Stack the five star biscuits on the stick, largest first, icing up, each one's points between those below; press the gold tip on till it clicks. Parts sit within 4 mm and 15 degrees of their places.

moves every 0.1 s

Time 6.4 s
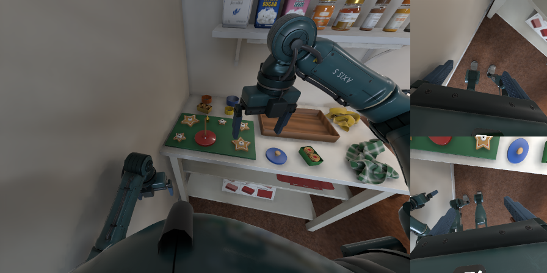C545 R533569319500600500599500514110e599547304 L449644308499600499599501515110e435616240

hold
L506502496500502500500
L516506489500506500500
L527511481500510500500
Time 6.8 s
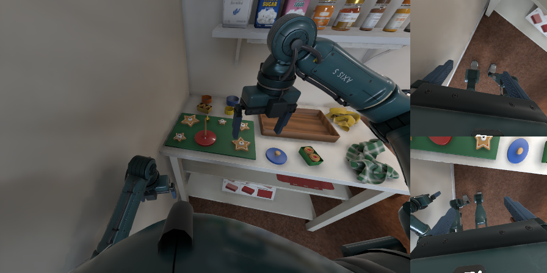C545 R533569319500600500599500514110e599547304 L453646305499600499600501509110e436617238

L536514475500513500500
L540515472500515499500
L541515472501515499500
L537514475501513499500e496501488
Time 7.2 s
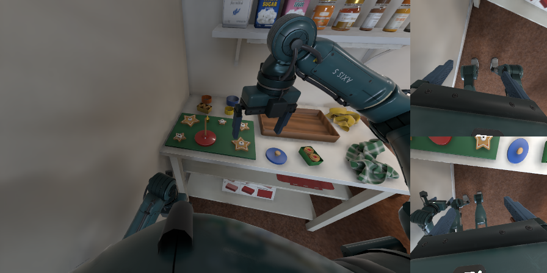C545 R533569319500600500599500514110e599547304 L470652293500600500599500488110e439618229

L530511479500511499500e489500497
L517507487499507500500e491499502
L507503494e496499501
hold
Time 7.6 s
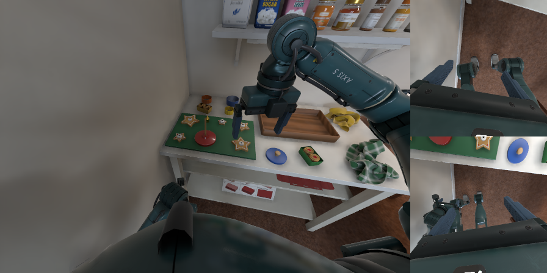C545 R533569319500600500599500514110e599547304 L476655289500600500598500480110e436618229

hold
hold
Le496500503
Le490499506
hold
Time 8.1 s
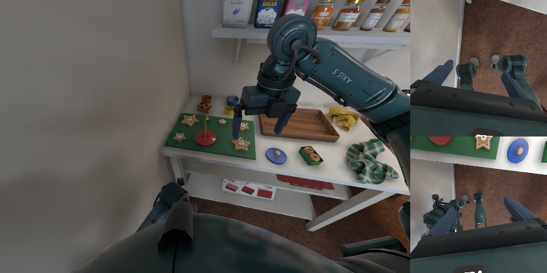C545 R533569319500600500599500514110e599547304 L476655289500600500598500480110e434617230

hold
hold
B502499502
B509496510
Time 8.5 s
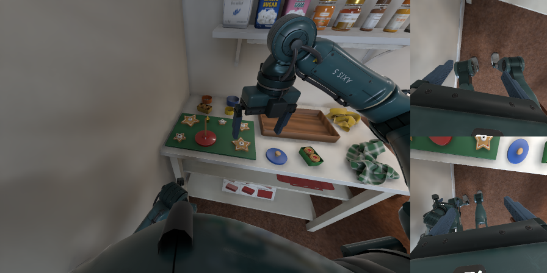C545 R533569319500600500599500514110e599547303 L476655289500600500598500480110e433617230

B521490524
B535484539
B546479551
B553476558
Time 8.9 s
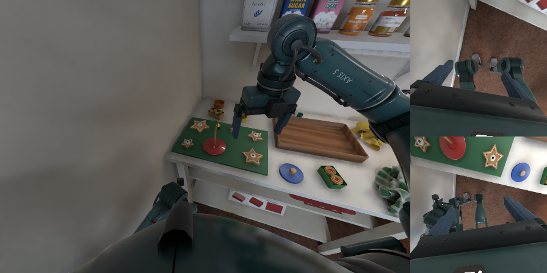C545 R533569319500600500599500514110e600547299 L476655289500600500598500480110e432617229

B556475561
B555476560
B549479555
B540483545
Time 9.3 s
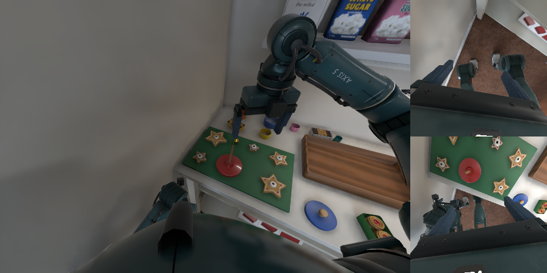C545 R533570319500600499599500514110e599547303 L476655288500600500598500480110e433617230

L500500499 B528487532
B515493517
hold
hold
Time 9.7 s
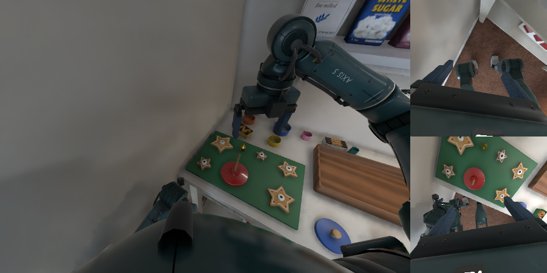C545 R533570319500600499599500514110e599547303 L476655289500600499598500480110e433617230

hold
hold
hold
hold
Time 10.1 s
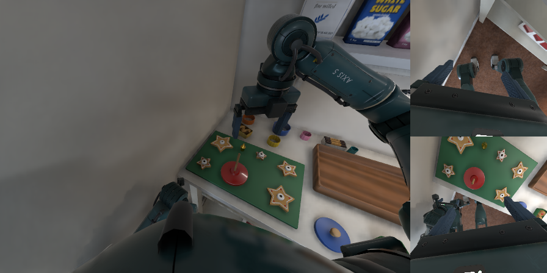C545 R533569319500600500599500514110e599547304 L476655289500600500598500480110e433617230

R497509509500502500497e500495500
R495519519500504500492e500490500
R492528529500506500500e498490502
R491533535500507501495e495490504
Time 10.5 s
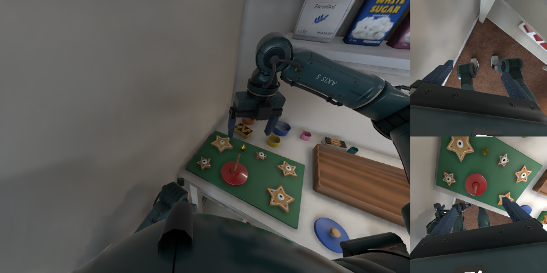C545 R531578328501600499600499507098e599544304 L476655289500600500598500480110e433617230

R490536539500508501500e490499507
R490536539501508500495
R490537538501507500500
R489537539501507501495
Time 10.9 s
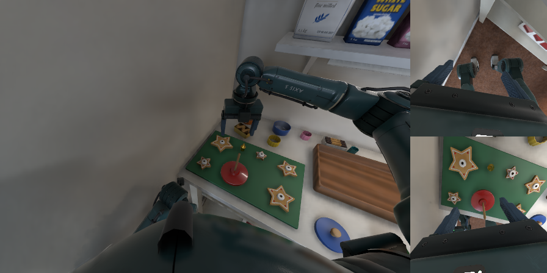C545 R527593344501600499600499496088e593546308 L476655289500600500598500480110e433617230

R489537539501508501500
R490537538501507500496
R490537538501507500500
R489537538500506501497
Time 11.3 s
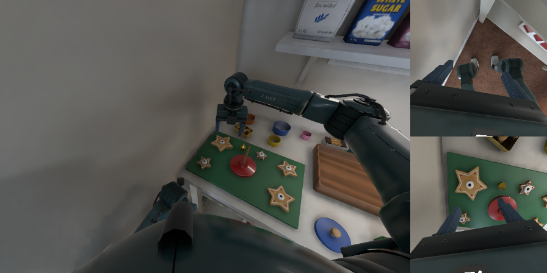C545 R524607358501600500599499487083e582552312 L476655289500600500598500480110e433617230

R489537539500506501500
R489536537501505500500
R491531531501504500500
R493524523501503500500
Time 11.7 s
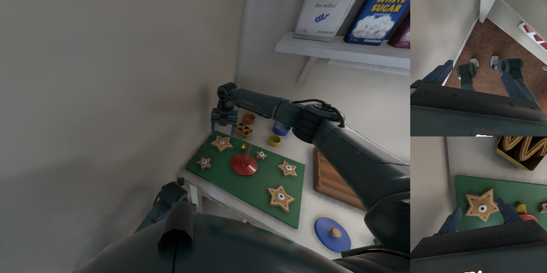C545 R520623374500600499598499479080e566557316 L476655289500600500598500480110e433617230

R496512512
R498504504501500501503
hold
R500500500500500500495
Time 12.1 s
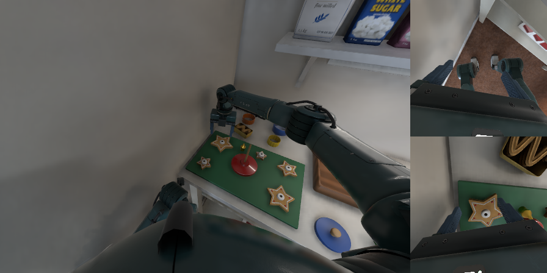C545 R519625377500600500598500478083e562558316 L476655289500600500598500480110e433617230

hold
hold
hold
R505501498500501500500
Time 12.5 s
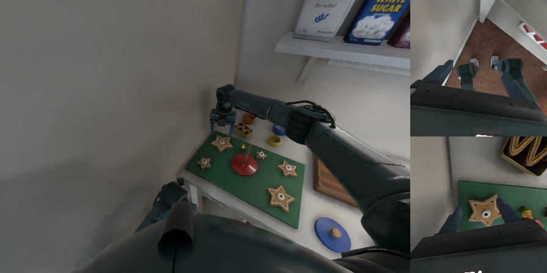C545 R519625376500600500598500478078e562558316 L476655289500600500598500480110e433617230

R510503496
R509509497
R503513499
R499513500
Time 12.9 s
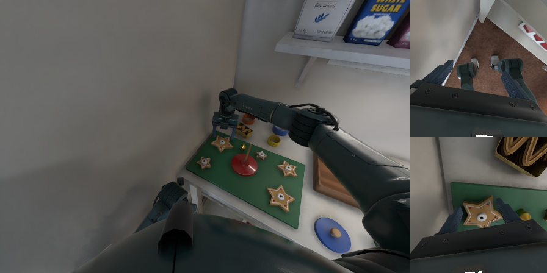C545 R522628375500600500597500477078e565560315 L476655289500600500598500480110e433617230

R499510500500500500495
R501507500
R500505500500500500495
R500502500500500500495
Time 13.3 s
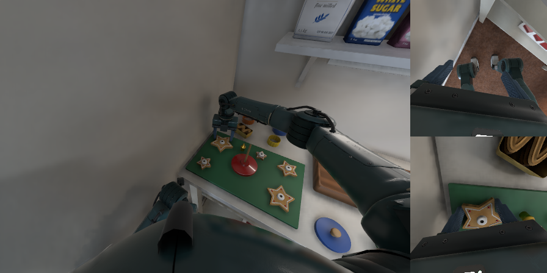C545 R522631375500600500597500478068e563562315 L476655289500600500598500480110e433617230

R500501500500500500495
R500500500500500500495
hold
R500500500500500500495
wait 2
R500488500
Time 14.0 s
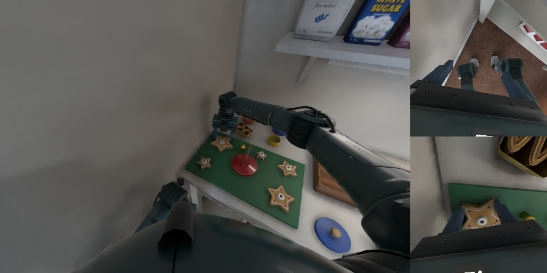C545 R522631375500600500597500477067e563562315 L476655289500600500598500480110e433617230

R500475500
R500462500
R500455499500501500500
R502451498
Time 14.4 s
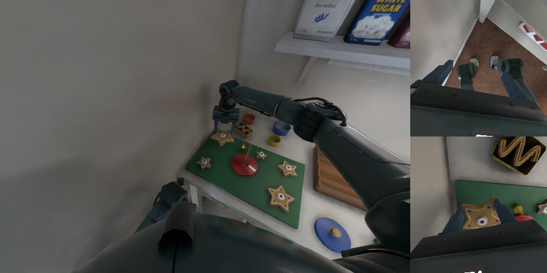C545 R522617375500600500597500477067e567555316 L476655289500600500598500480110e433617230

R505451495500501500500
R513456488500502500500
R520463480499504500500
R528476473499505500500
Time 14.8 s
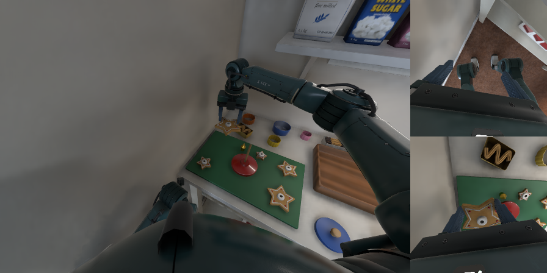C545 R527599371500600501596500474067e577547315 L476655289500600500598500480110e433617230

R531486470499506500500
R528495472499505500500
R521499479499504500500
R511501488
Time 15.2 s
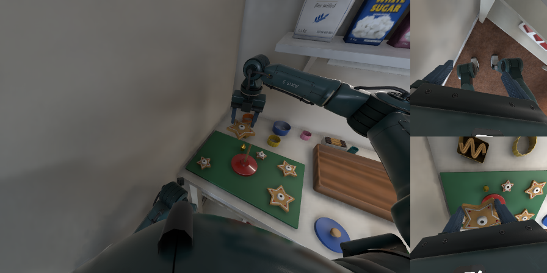C545 R538595360500600500594500467067e592546308 L476655289500600500598500480110e433617230

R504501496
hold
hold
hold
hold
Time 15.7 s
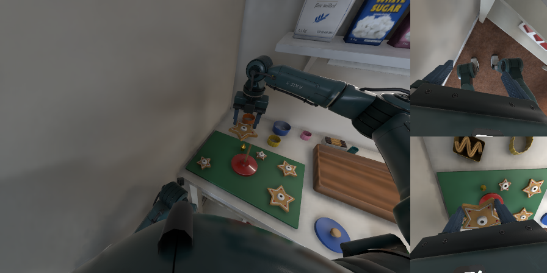C545 R539595358500600500594500466067e593547308 L476655289500600500598500480110e433617230

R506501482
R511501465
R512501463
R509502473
